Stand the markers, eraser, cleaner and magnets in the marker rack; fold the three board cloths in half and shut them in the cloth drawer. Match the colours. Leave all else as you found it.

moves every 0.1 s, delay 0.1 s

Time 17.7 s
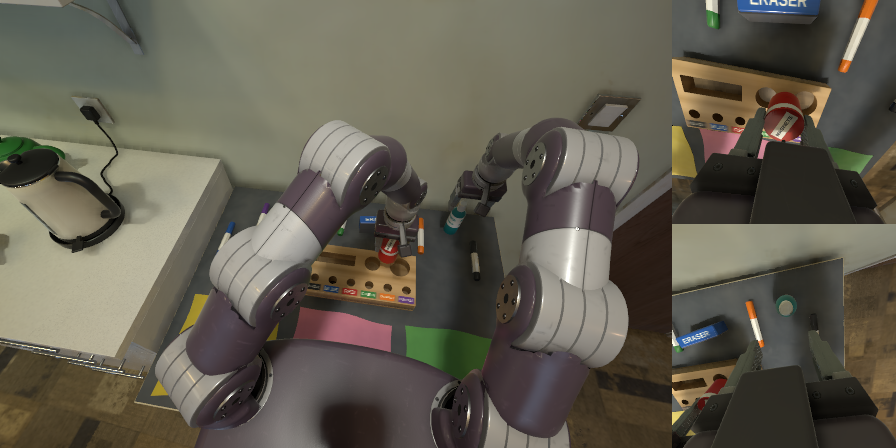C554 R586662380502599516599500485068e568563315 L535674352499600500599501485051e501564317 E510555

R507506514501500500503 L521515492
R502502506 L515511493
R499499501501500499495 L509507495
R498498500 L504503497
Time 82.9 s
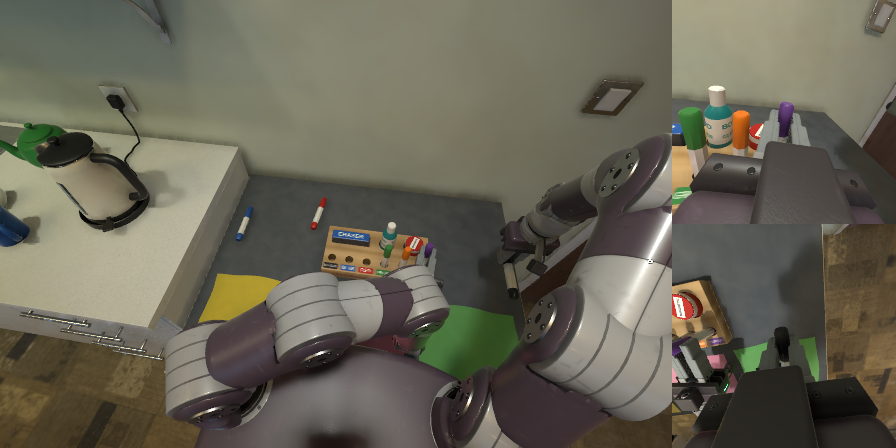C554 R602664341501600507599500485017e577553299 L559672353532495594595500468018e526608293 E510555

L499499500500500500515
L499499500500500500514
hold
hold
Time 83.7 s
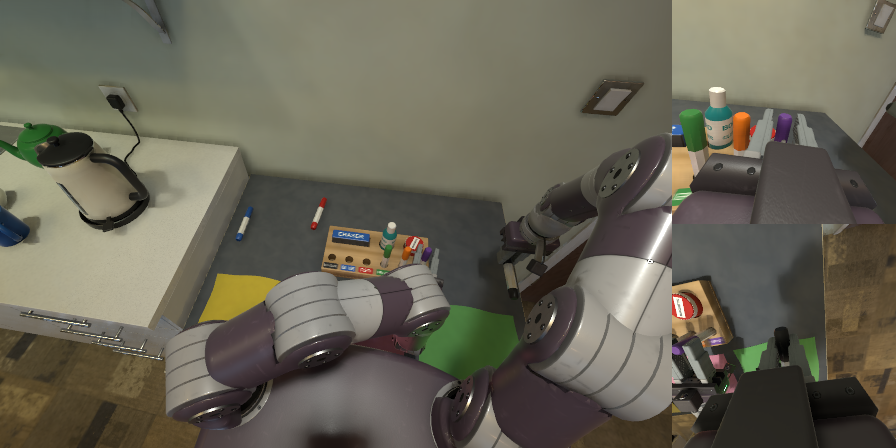C554 R602664341501600507599500485017e577553299 L559671353532495594595500468032e526607293 E510555

L497474498
L493469499499500500500
L488469501497501501500
R498498500501501500500 L479474505496503502500
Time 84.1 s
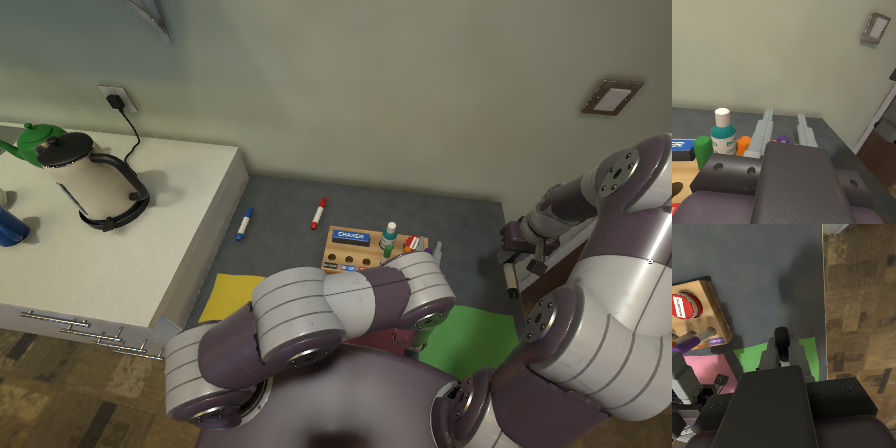C554 R602664341501600507599500485017e577553299 L557660353533497594594500467032e524597293 E510555

R497496501501504499500 L469478509495505502500
R496493503502507499500 L461483511494507502500
R494491505504511499500 L458486511493508503500
R493489505506514499500 L457488509493507503500
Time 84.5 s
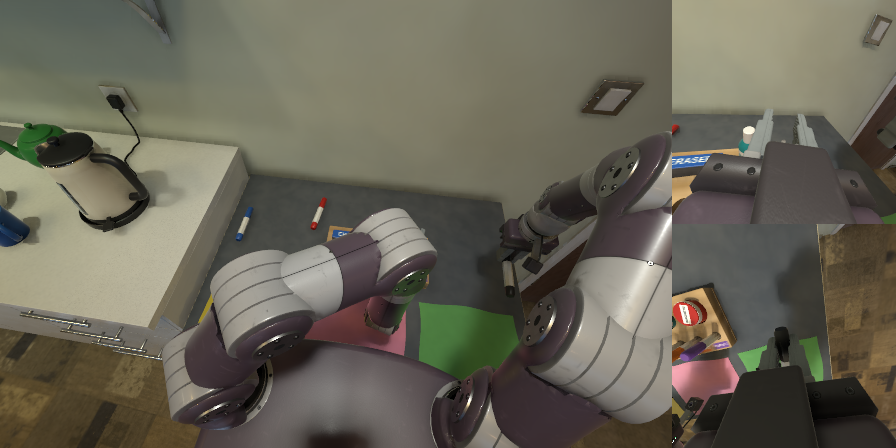C554 R601663342503600510597500478017e576552298 L544652356541506591591500459032e515582298 E510555

R494487506506515498500 L456489507492506504500
R493487507507512498500 L455492507491504505500
R491487508508508497500 L454495509490501505500
R489487509511504495500 L453499511489497506500
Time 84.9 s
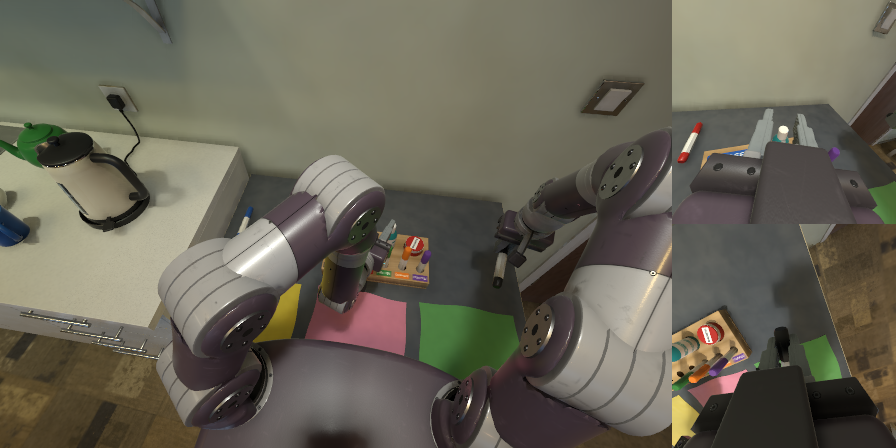C554 R598658346508598518591500459017e573549295 L526648360547520586588500452032e499569308 E510555

R486487511513500494500 L451502511487494507500
R485487511514497493500 L450503509486493507500
R484487511515495493500 L450503507486492507504
R484487511515495494500 L454504506486492506500
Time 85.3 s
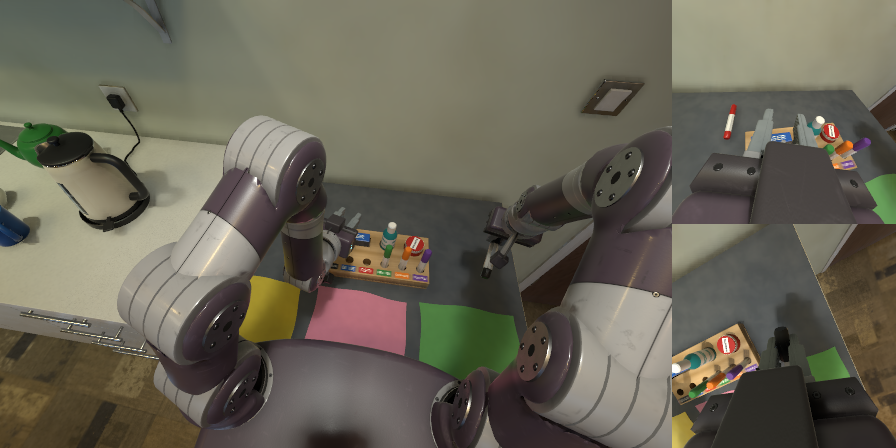C554 R593653350517592537592500460017e567545291 L505649364538540583591500458032e483558311 E510555

R485487512516495494500 L457505505485492506500
R485487512516495494500 L462506505485492506500
R483486512516495494500 L467507505485491506503
R482487511515495495500 L471506505485491505500
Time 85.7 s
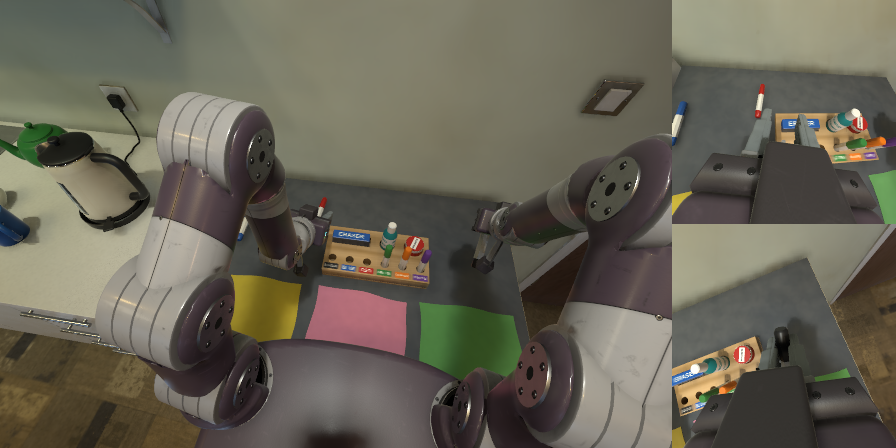C554 R587647356521579558594500467017e563544287 L488652366525560576595500469039e471550310 E510555

R480488510515494496500 L472506503485491504503
R475490510515492496500 L471506502485491504500
R471492510515491496500 L471506500485491504503
R468494510515491497500 L471507499485491503500
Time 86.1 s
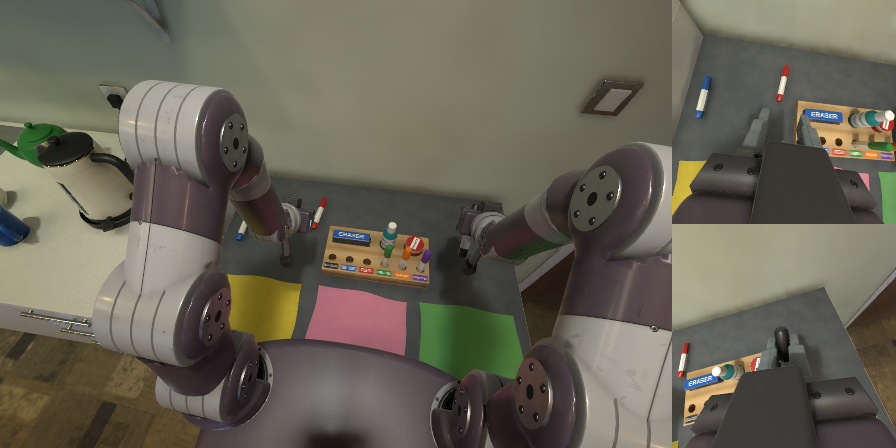C554 R578643361519563575597499476017e559544286 L476655368513577563598499481045e465545308 E510555

R465494510515491498500 L471507499485492502500
R465494508514490498500 L473506499484493502500
R465493507514490498500 L474506499484494502500
R466493506514491499500 L478505498487496502500
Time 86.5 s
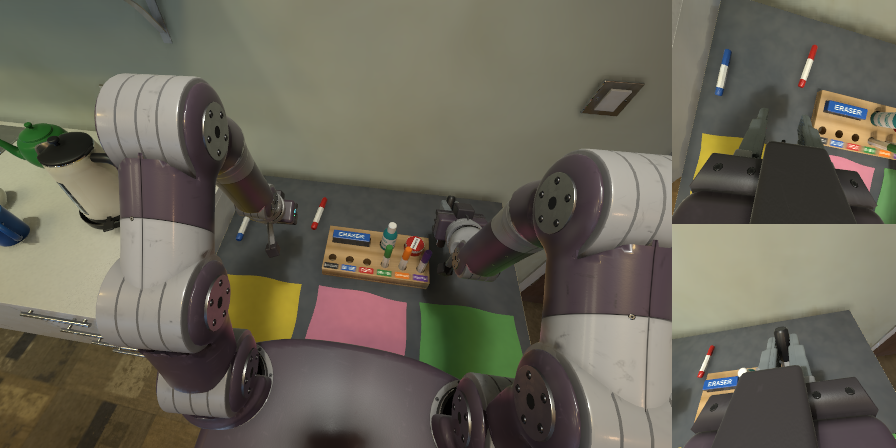C554 R563640365510545589599500489017e555549290 L465658367505589545600499492045e461544309 E510555

R464494505515491499500 L485503498493498501505
R472496503511492500500
R487498500505496500500 L498499500499500499496
R497499499
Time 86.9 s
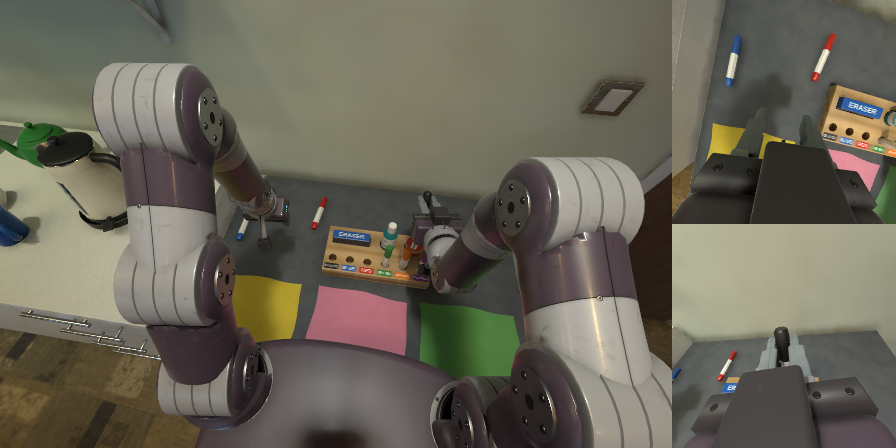C554 R551638367501529596600500499017e551554294 L460659366502593537600500495050e459544313 E510555

hold
hold
hold
hold
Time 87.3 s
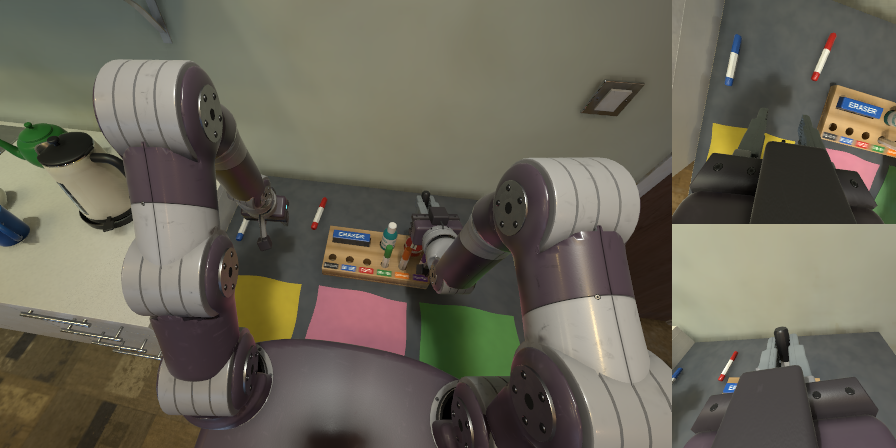C554 R550638367500528596600500500017e550555295 L460659367502593536600500495046e458544314 E510555

hold
hold
R502500500
L501499499
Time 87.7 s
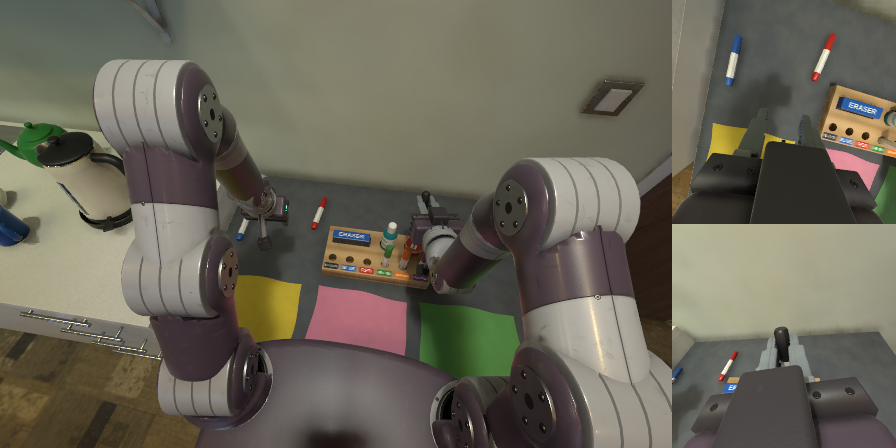C554 R550638367500528596600500500017e550555295 L460659367502593536600500495046e458544314 E510555

hold
hold
hold
R494499499502500500500 L497500500499501501500
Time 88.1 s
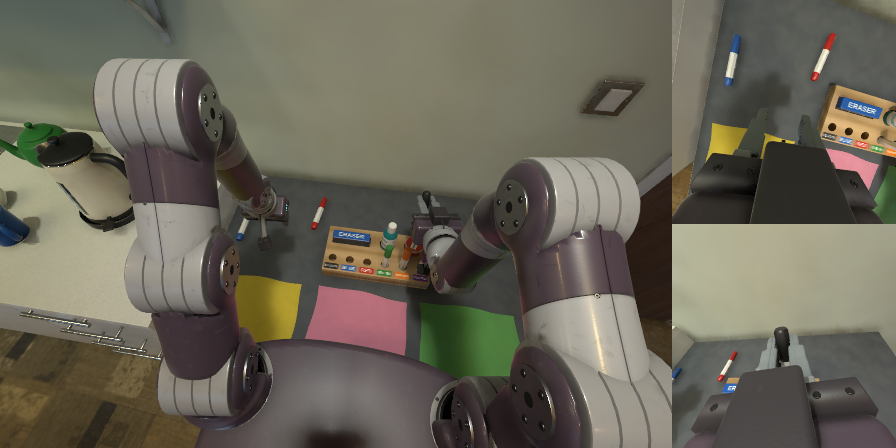C554 R551639367500528596600500500017e551555295 L460659367502593536600500495046e458543314 E510555

R486499500503499500500 L493501500498501502500
R475500501504499500500 L489502501496500503500
R465499501506499500500 L487503500494500504500
R457498501508498500500 L486503500493501504500
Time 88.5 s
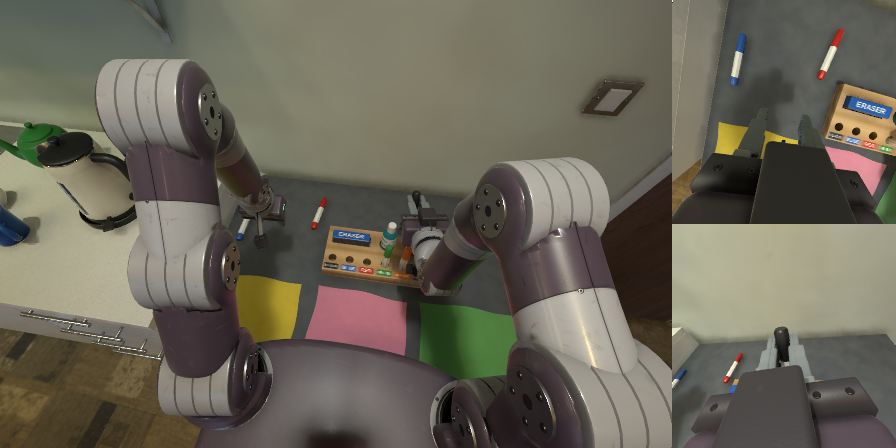C554 R543639368500524597600500500017e546557297 L457660367499595532600503494046e458544315 E510555

R453498499508498500500 L487503499492502503500
R453499497508498500500 L489503498491502502500
R453500495508498500500 L491503497491502502500
R454499493508498500500 L493502496491502501500
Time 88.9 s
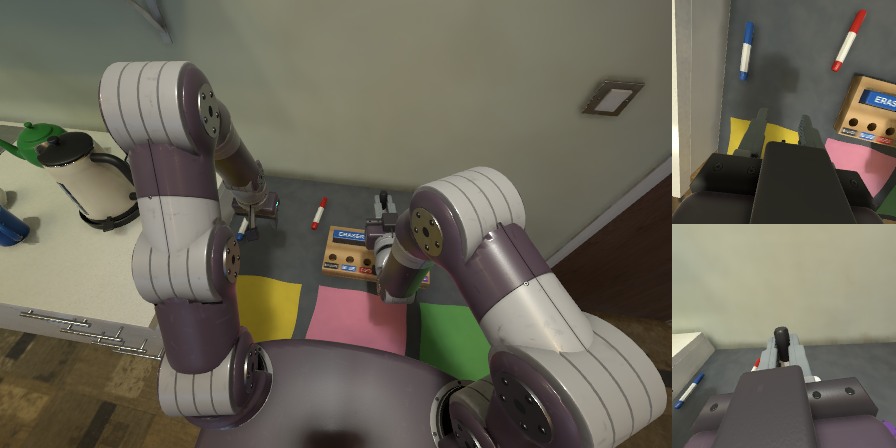C554 R524639367498513599600499502017e532563298 L452662367496598520599506491046e456546318 E510555

R455498491507498501500 L496501497492502499500
R456500488507498501500 L498502497492502498500
R458503487507498500500 L500502497493503497500
R468512489506498500500 L501501497495503497500
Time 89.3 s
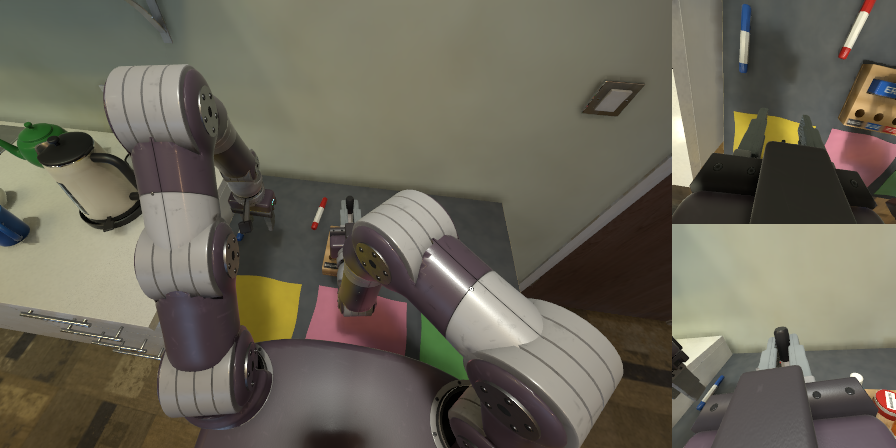C554 R504639363496502600600500504017e517569295 L450664366498600508599503487046e454548321 E510555

R480521492504498500500 L501500498497501498500
R491530495 L502499499
R498535498
R502535500 L501499499
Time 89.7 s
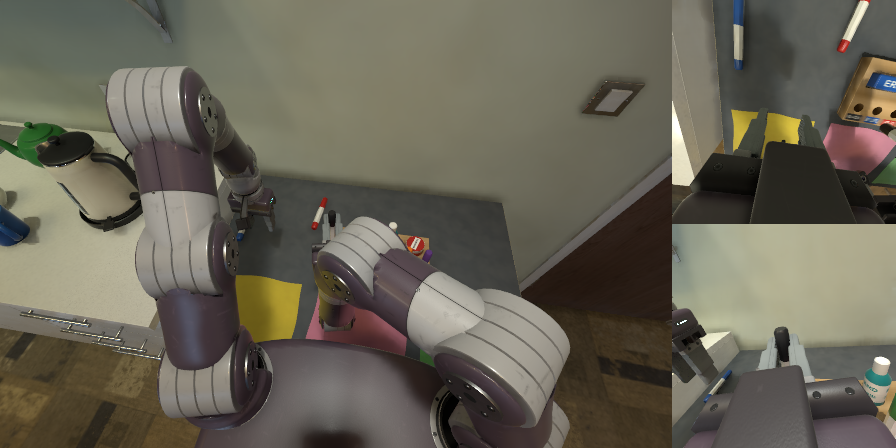C554 R496649361494497600600499506017e508581295 L451664365501600504599500485046e454550322 E510555

R502532500
R501525499
R501518499
R502512499
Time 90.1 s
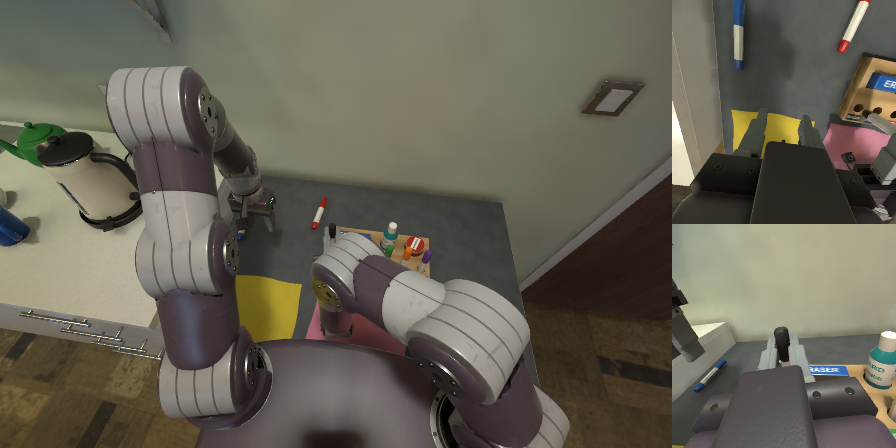C554 R496662361494497600600499506017e505595297 L450664365501600504599500485046e454550322 E510555

R502507499
hold
hold
hold
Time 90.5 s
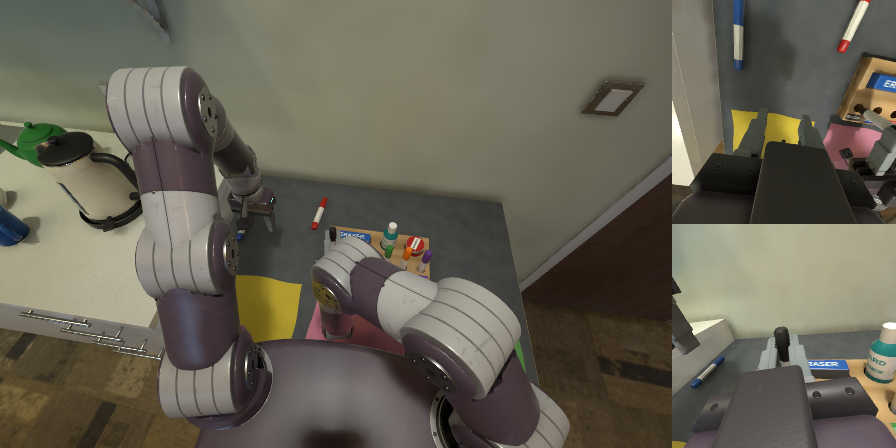C554 R497665361494497600600499506017e504598298 L450664365501600504599500485046e454550322 E510555

hold
R500500499
R500502499
R499504498
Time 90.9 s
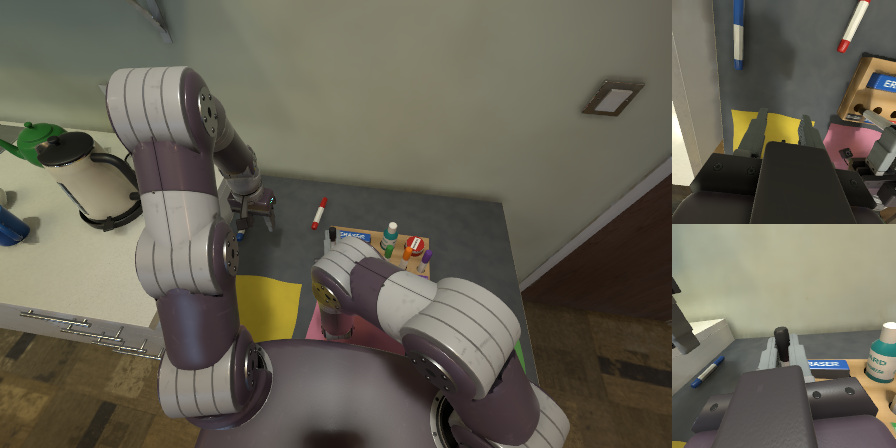C554 R496665361494497600600499506017e504598298 L450664365501600504599500485046e454550322 E510555

R500504498
R500504498
R500505499
R501505499
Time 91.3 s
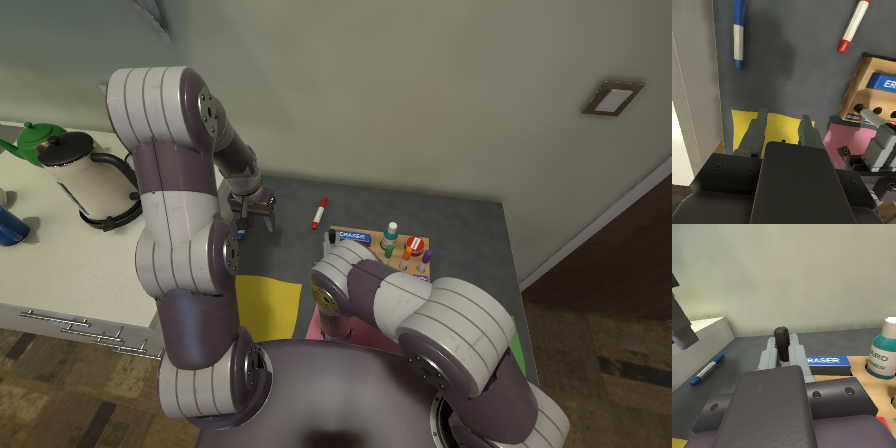C554 R496667361494497600600499506017e504600298 L450664365501600504599500485046e454550322 E510555

R501505498
R501505498
R500505498
R501506499
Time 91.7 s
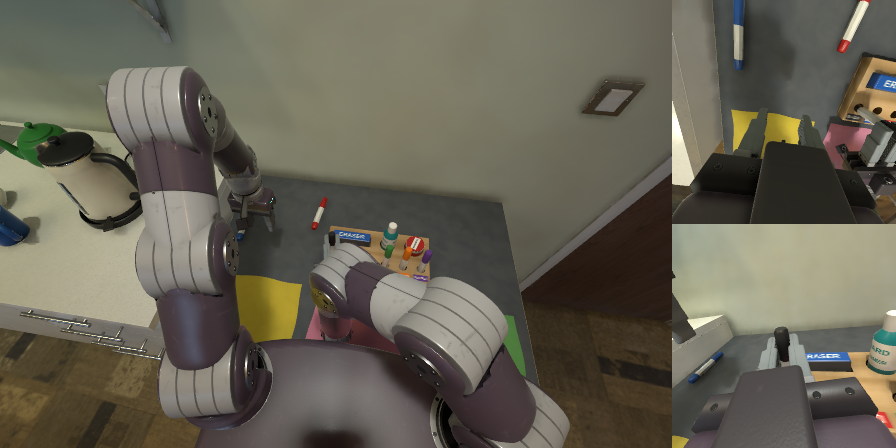C554 R496670361494497600600499506017e503603298 L450664365501600504599500485046e454550322 E510555

R501506499
R500504499
R500502498
hold
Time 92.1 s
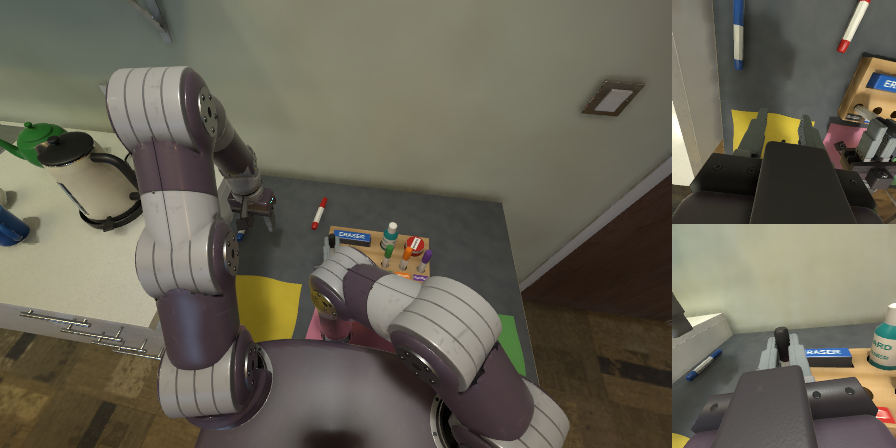C554 R496672361494497600600499506017e503605299 L450664365501600504599500485046e454550322 E510555

hold
hold
hold
hold
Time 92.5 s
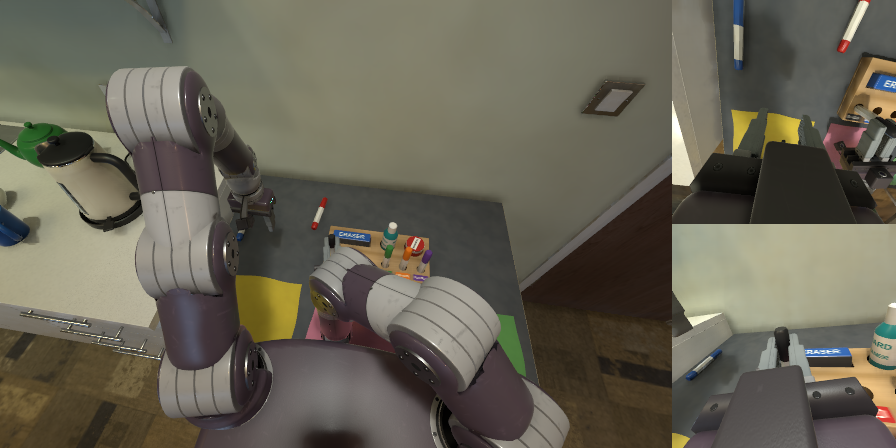C554 R496672361494497600600499506017e503606298 L450664365501600504599500485046e454550322 E510555

hold
hold
R501499498500500501517
hold
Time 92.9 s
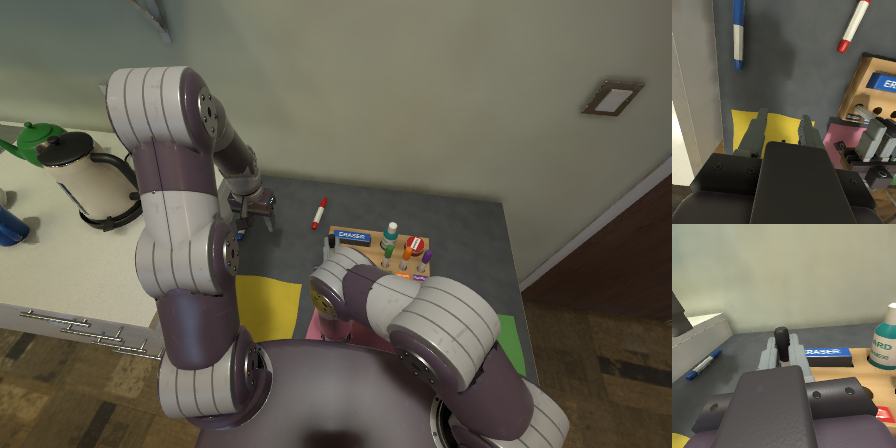C554 R496672361494497600600499506017e503606298 L450664365501600504599500485046e454550322 E510555

hold
hold
hold
hold
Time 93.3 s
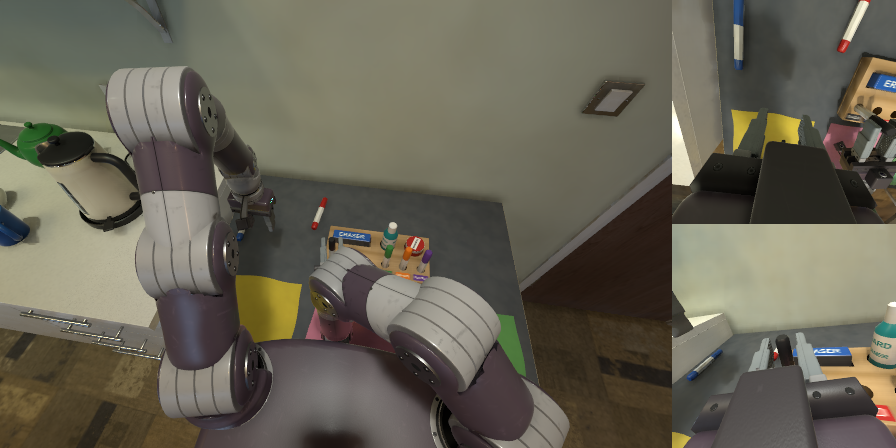C554 R496672360494497600600500506034e503606298 L450664365501600504599500485046e454550322 E510555

R501498499
R501494498
R501488498
R502478497499500500500
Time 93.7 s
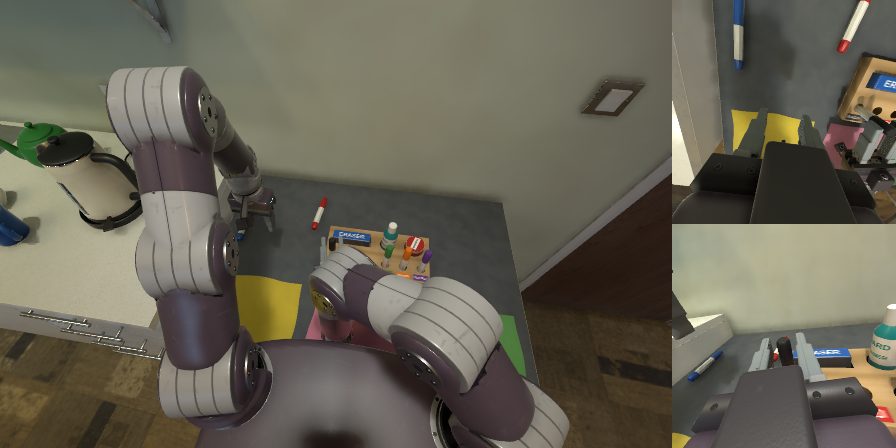C554 R496671360494497600600500506034e503605298 L450664365501600504599500485046e454550322 E510555

R503471496
R507468497497499500500 L501499499500501500500
R513470498495497499500
R524474500493493499500 L501499499500500500500
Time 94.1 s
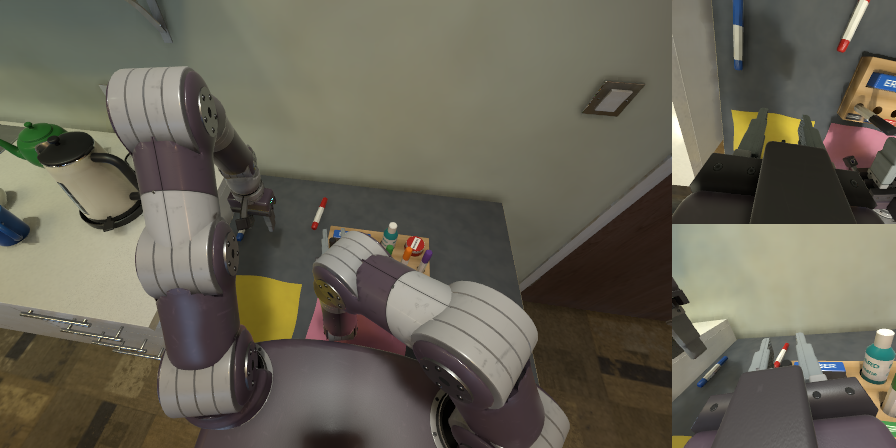C554 R498659359492501600600500508034e506593297 L450664365501600504599500484046e454550323 E510555

R533480500491491499500 L502499499
R538483498489490499500 L504500502
R538486496488490498500 L507502506
R536489495487492498500 L512506513500501500500
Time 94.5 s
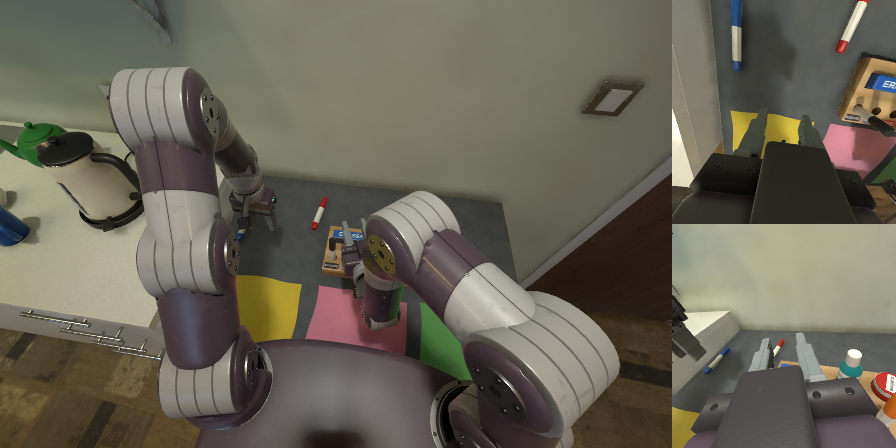C554 R511651359479516597598500521034e522575300 L451664366501600504599500485046e454550323 E510555

R534493496487496497500 L517509519501502500500
R532498498486502497500 L519511522501502500500
R531501499485506496500 L520512524501502500500
R530502499484507496500 L520512524502502500500
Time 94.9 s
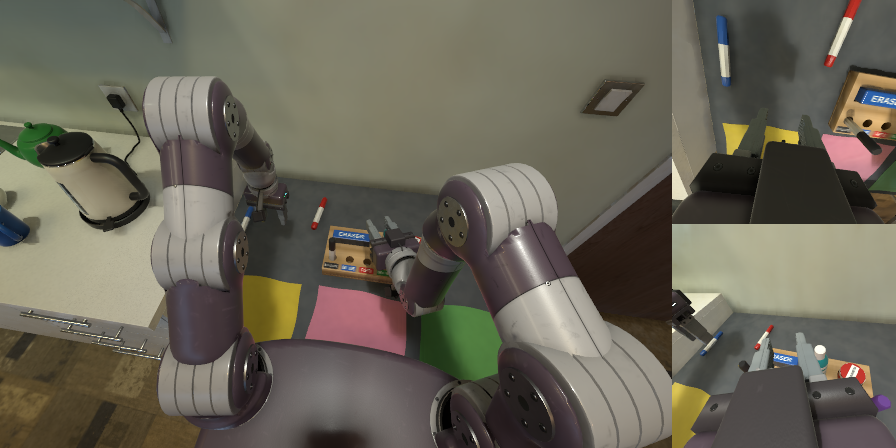C554 R525649358477535591597501524034e539561298 L458669375501600504598500482046e457555329 E510555

R530502499484508497500 L521511524502502500500
R530502497484508498500 L522510524501502499500
R530502496484508498500 L522510525501502499500
R530501496484508498500 L521510524502502499500
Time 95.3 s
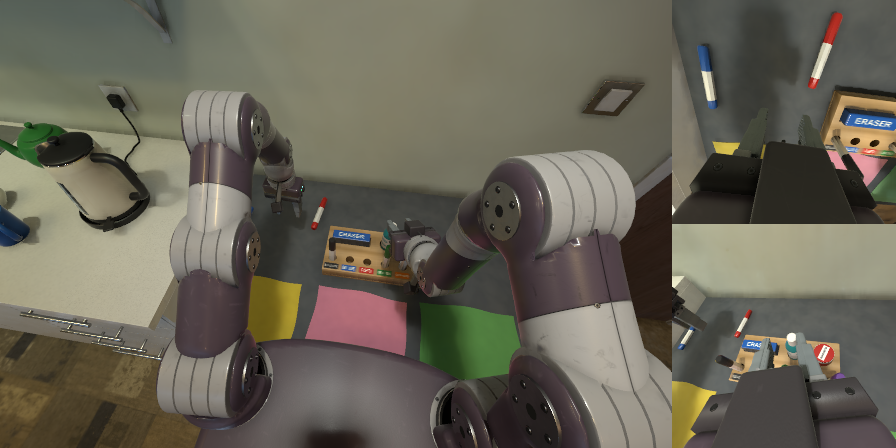C554 R538650357488556582599501514034e546552293 L467674385501600504598500479046e462564335 E510555

R529502494484508498505 L521511524502502500500
R526503492484508499500 L521511524502502500500
R523504492483507499500 L521511524501502499500
R520506491483506500500 L521511524501502499500
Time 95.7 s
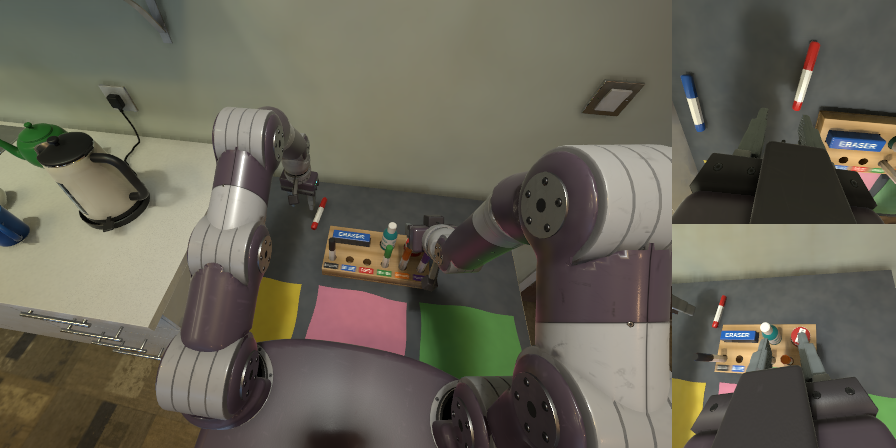C554 R549652355498574567600501502039e550546288 L475679396501600506597500476046e467574341 E510555

R517507490483506500505 L520511523502502500500
R516507489483506500500 L519511522502502500500
R515505490484505501504 L516510520
R513502493487504501500 L511508513501501499500
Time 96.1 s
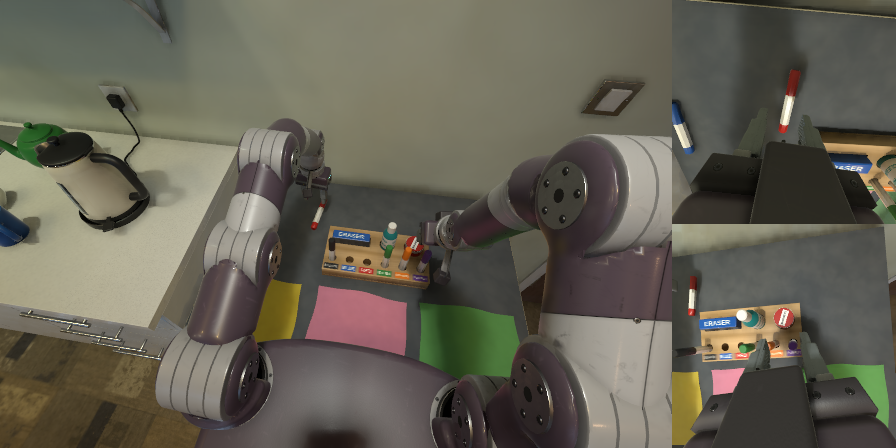C554 R556655351502588547600501494048e553543288 L483684406501600506597500474046e471586345 E510555

R510502495491503501500 L506507507
R511503494493502500500 L503506504
R511503493493502500500 L502505504
R507504492491502501500 L502506504501501500500
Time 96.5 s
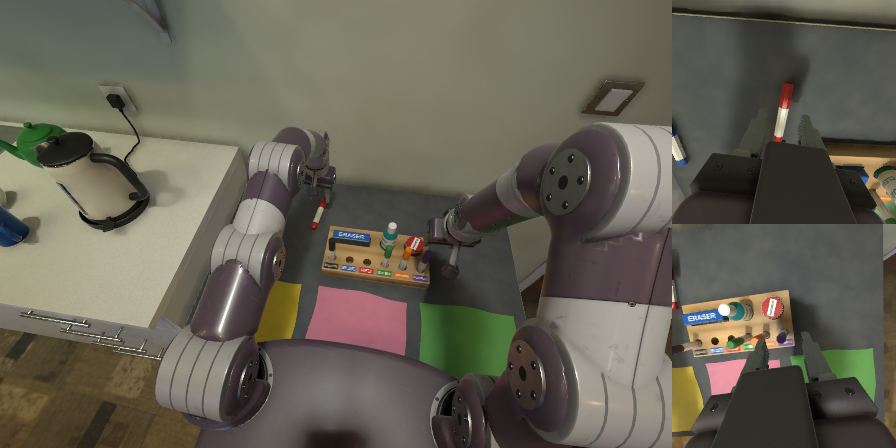C554 R561656348503594535599500490048e554543290 L486687409502600507596500473046e473594347 E510555

R507506489488503502505 L501511505
R509507485485504503500 L501514505
R509507483485504503500 L501515504
R507506483486503502497 L501513503
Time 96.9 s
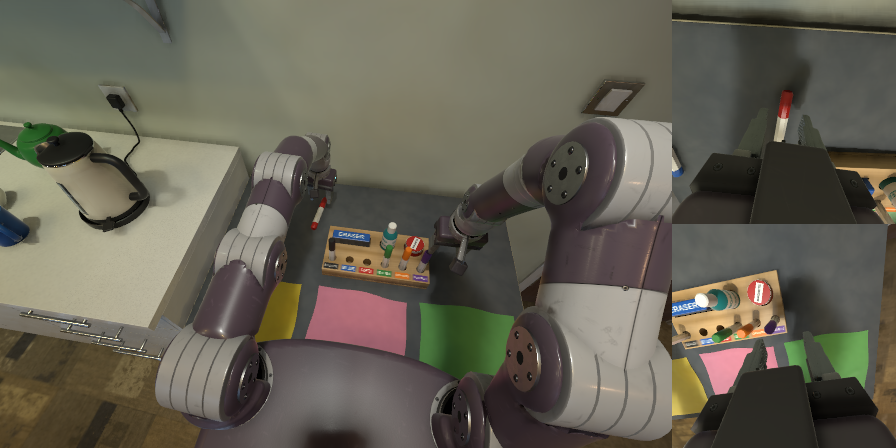C554 R564659343501599517599501485053e557544294 L487692412502600507596500472046e473601348 E510555

R505505486490502501500 L500509502
R503503492494501501500 L499504500
R501501496 L499501499
hold
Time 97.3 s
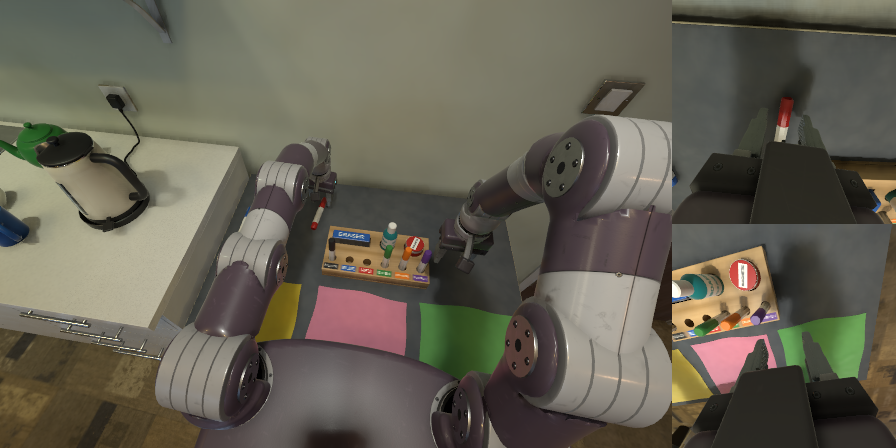C554 R566661339499600504598501483050e559546297 L487696413502600507596500472046e473607348 E510555

hold
L500499499
hold
hold
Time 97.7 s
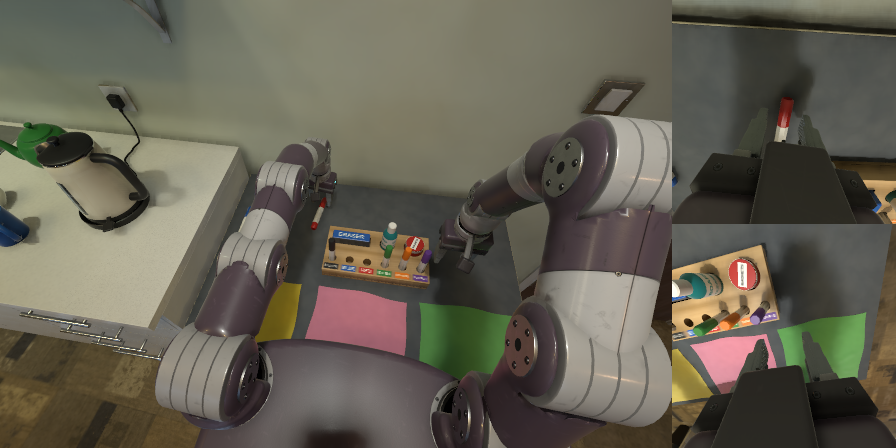C554 R566661339499600504598501483050e559546297 L487696413502600507596500472046e473607348 E510555

hold
hold
hold
R499499499
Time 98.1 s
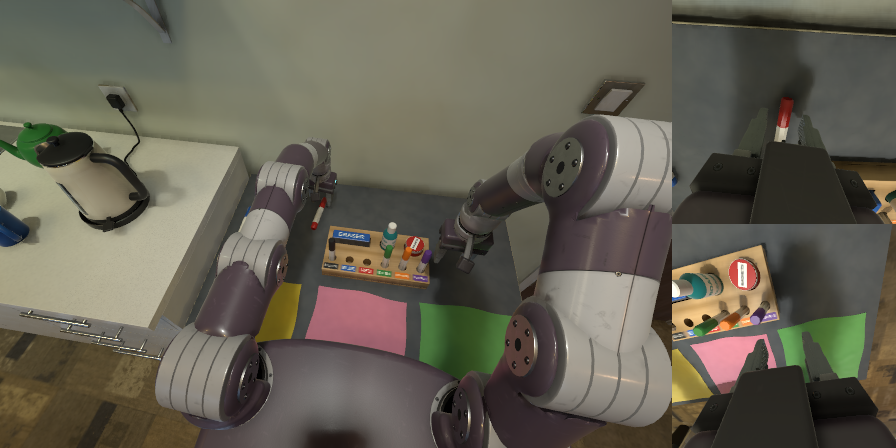C554 R566661339499600504598501483050e559546297 L487696413502600507596500472046e473608348 E510555

hold
hold
hold
L499500498
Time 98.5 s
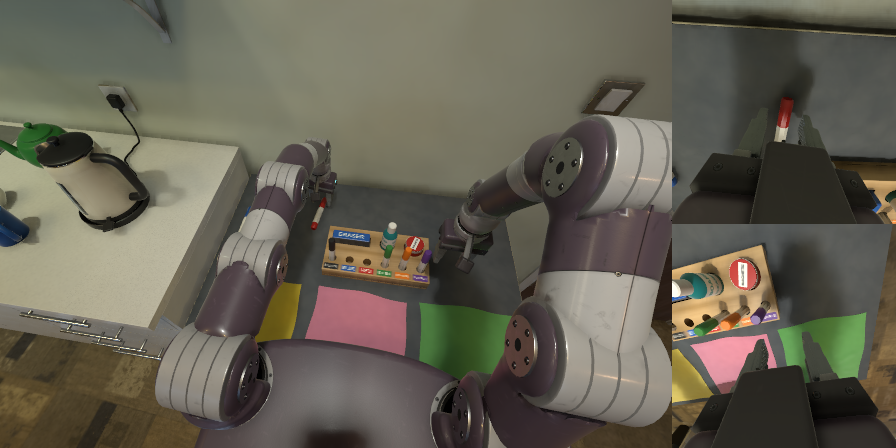C554 R566661339499600504598501483050e559546297 L487696413502600507596500472046e473608348 E510555

L499502499500499500497
L500503499500499500507
L501504498
L501504498501500500497
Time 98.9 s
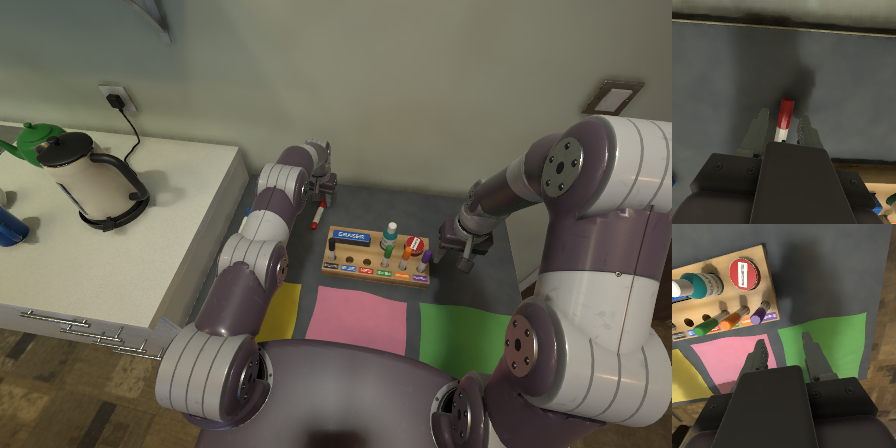C554 R566661339499600504598501483050e559546297 L487698413502600507596500473043e473609348 E510555

L500505498
L500504498
L500504498
L500504498
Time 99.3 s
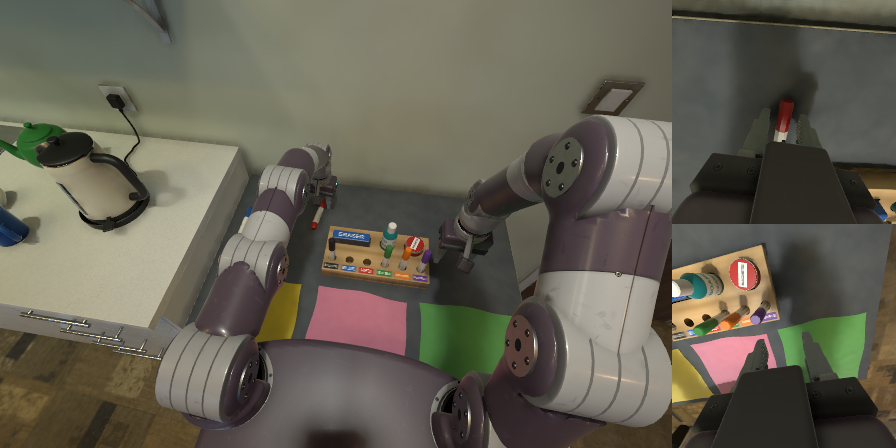C554 R566661339499600504598501483050e559546297 L487700413502600508596500473040e474610348 E510555

L500503499
L500502499500499500503
L500502499
L500503499500500499496
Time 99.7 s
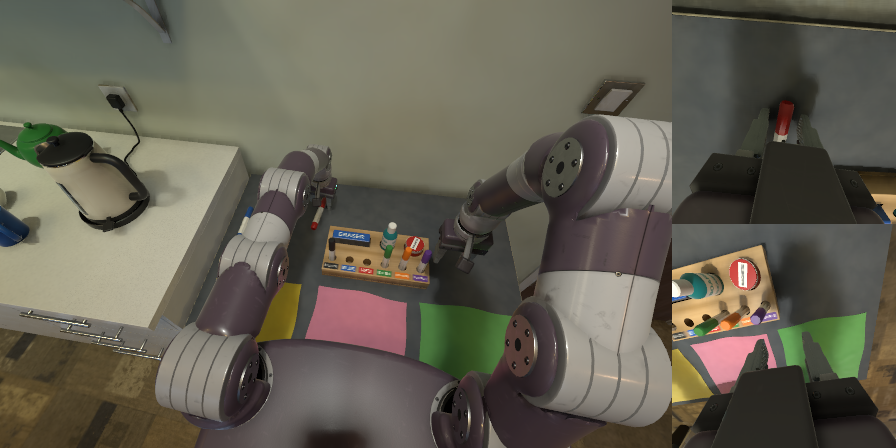C554 R566661339499600504598501483050e559546297 L487702413502600508597500474043e474612348 E510555

L500503498
L499503498500500500500
L499499498
hold
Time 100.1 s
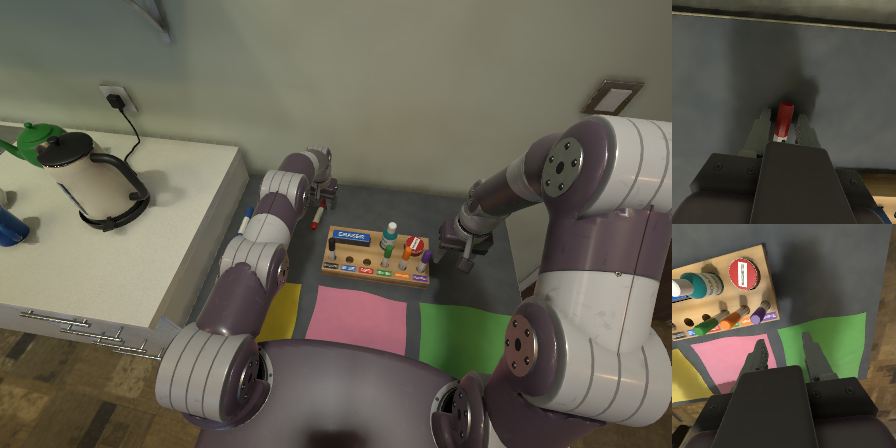C554 R566661339499600504598501483050e559546297 L487703413502600508596500474038e474613348 E510555

L500499499
hold
hold
hold
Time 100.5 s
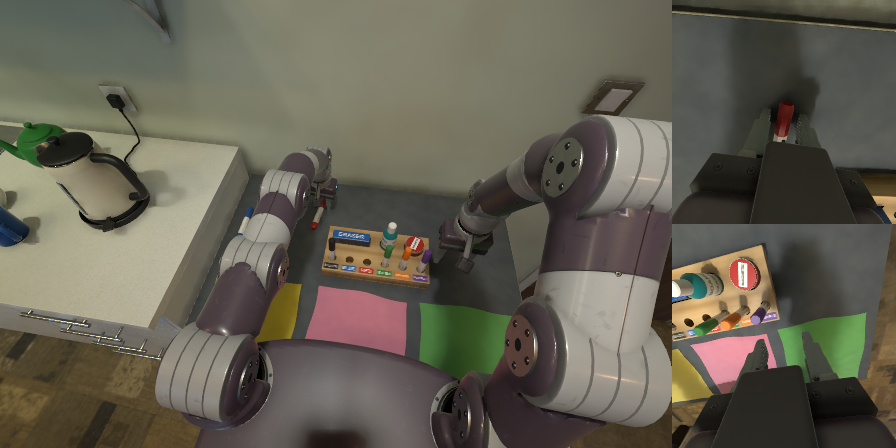C554 R566661339499600504598501483050e559546297 L487703413502600507596500474038e474613348 E510555

L500499498500500500462
hold
hold
L499499499
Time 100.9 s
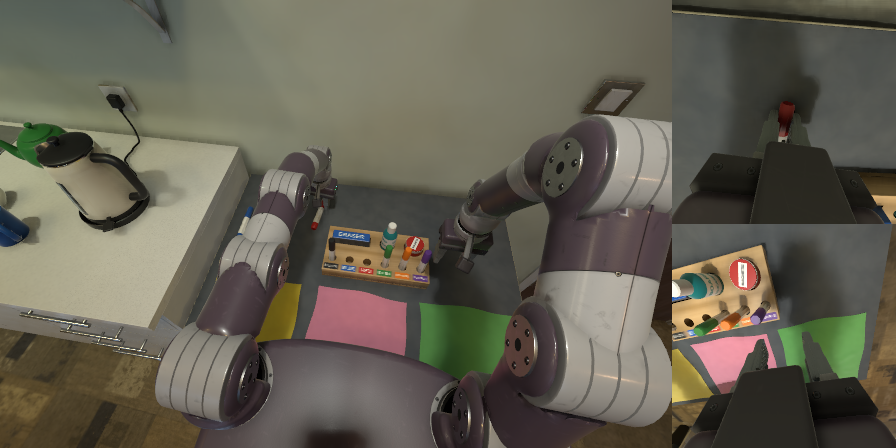C554 R566661339499600504598501483050e559546297 L487703412502600507596500474018e474613348 E510555

hold
hold
hold
hold
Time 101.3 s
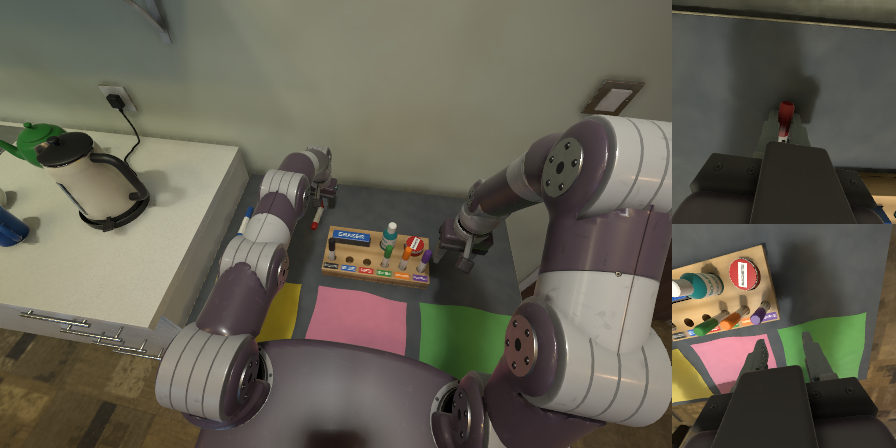C554 R566661339499600504598501483050e559546297 L487703413502600507596500474018e474613348 E510555

hold
hold
hold
hold
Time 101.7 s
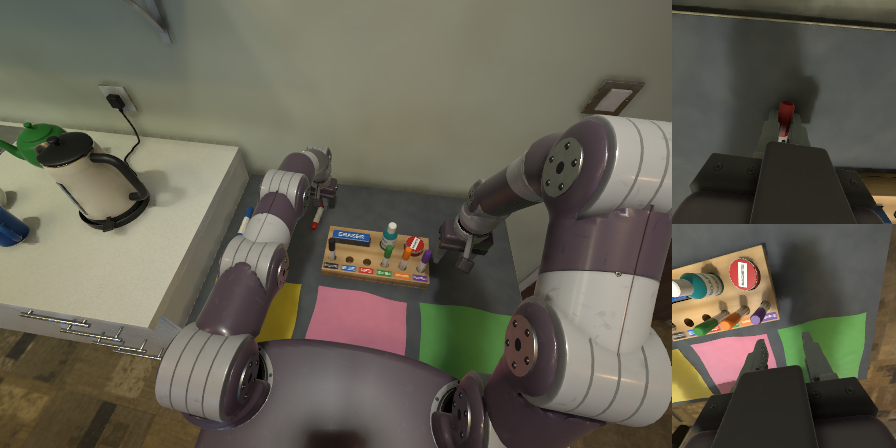C554 R566661339499600504598501483050e559546297 L487703413502600507596500474018e474613348 E510555

L499499498
hold
hold
L500494498501500500500
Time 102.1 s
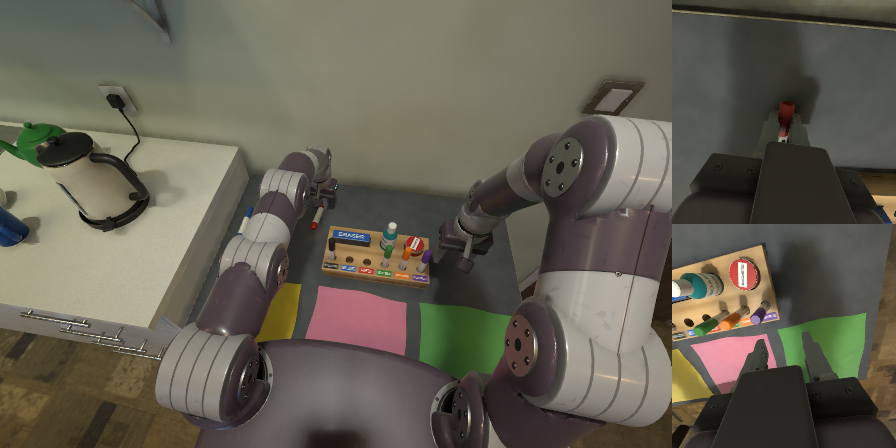C554 R566661339499600504598501483050e559546297 L487703412502600507596500474018e474612348 E510555

L500488498502499500500
L499480496503499499500
L499473494504498499500
L499466491506498498500
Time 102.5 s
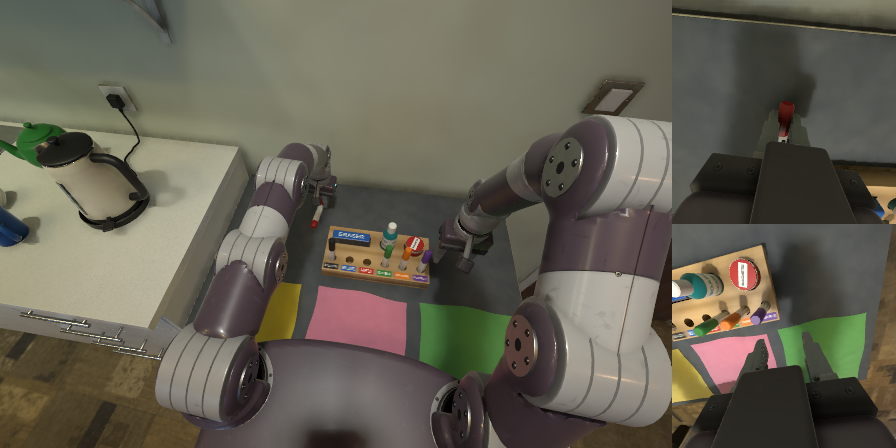C554 R566661339499600504598501483050e559546297 L487697412503599511597500475018e474604348 E510555

L501462488509499497500
L502459485511500497500
L504458484513500497500
L505458483514500496500
